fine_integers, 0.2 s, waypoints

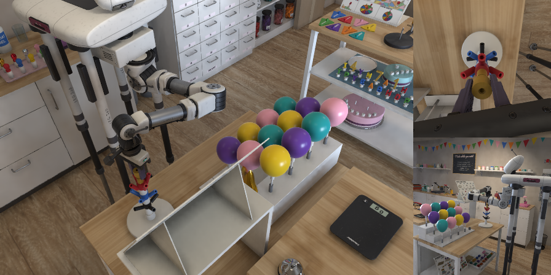R 527 -325 1060, 0 0 -100, -100 -5 0, 29. Base. Camera 1250 -767 2004, -47 54 -70, 78 63 -5
52706,-32479,106011,-22807,21601,34,2947,0,0,0

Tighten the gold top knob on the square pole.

52761,-32524,105918,-22743,21656,35,2372,-8,14,0
